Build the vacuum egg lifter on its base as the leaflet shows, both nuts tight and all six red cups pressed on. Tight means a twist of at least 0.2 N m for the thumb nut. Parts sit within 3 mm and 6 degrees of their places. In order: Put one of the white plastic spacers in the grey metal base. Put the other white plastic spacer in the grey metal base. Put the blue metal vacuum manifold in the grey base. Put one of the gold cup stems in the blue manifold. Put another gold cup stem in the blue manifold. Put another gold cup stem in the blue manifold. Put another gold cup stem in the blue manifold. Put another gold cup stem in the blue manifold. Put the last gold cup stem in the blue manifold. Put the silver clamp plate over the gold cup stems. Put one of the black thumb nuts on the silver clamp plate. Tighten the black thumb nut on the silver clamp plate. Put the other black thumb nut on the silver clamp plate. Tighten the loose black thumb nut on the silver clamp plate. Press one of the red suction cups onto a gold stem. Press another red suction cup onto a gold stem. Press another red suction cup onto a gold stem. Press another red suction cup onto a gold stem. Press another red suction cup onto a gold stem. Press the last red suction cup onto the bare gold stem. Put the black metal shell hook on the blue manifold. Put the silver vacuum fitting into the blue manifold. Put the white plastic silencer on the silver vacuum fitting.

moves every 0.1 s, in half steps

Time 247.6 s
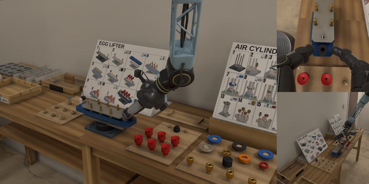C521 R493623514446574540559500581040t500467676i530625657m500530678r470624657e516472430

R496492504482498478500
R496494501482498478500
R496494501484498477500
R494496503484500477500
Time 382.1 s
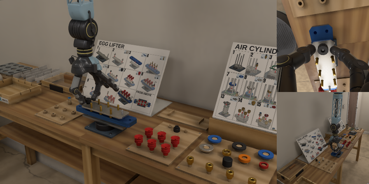C521 R449621546500600500569500573033t500471676i530624658m500527678r470625657e441437530

R500500500500432500500
R500498500500434500500i500501499
R500498500500438500500
R500500500500444500500
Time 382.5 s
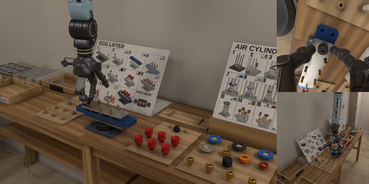C521 R448620546500600500526500596033t500471676i530624657m500527678r470625657e442437529

R500500500500456500500
R500500500500468500500
R500500500500484500500
hold
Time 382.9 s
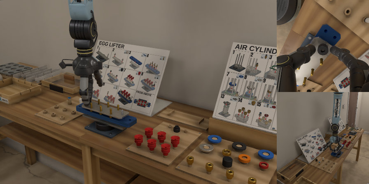C521 R448621546500600500507500600033t500471676i530624657m500527678r470625657e443437529

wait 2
Rt500502500m500497500
Rt500506500m500494500
hold
Rt500506500m500494500
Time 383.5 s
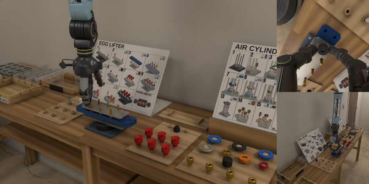C521 R448621546500600500507500600023t500476676i530624657m500522679r470625657e443437529

Rt500506500m500494500
Rt500502499m500496498
Rt500506498i500496503m500490496r500496503
Rt500510496i500493506m500483493r500493506
Rt500512496i500492506m500482493r500493506
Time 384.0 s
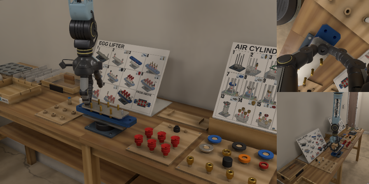C521 R448621546500600500507500600019t500478676i530620661m500520678r470620661e443437529

R499500499500508500500i500492506m500481493r500492506
R499498499500518500500t500512496i500492506r500492506
R501498499500530500500i500492505r500492506
R501498499500540500500i500492505r500492505
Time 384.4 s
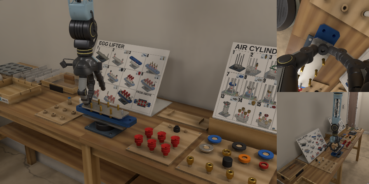C521 R448621546500600500524500597019t500478676i530609668m500520678r470611668e442437529

R500498500500546500500i500492505r500492505
R500498500500548500500i500492504r500492504
R500498500500550500500i500492504r500492504
R501498499500550500500i500493504r500493503
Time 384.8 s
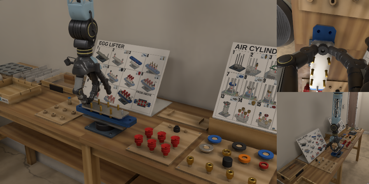C521 R448621546500600500557500582019t500478676i530600673m500520678r470600674e441437529

R501498499500550500500r500493503
R501498499500550500500i500496503
R501498499500548500500
R500498500500546500500
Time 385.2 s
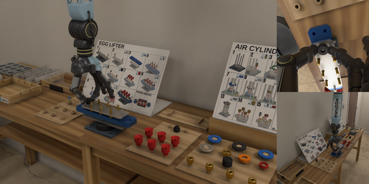C521 R449621546500600500583500556019t500478676i530596676m500520678r470595676e440437530

R500498500500540500500
R501498499500534500500
R501500499500526500500
R501500499500520500500
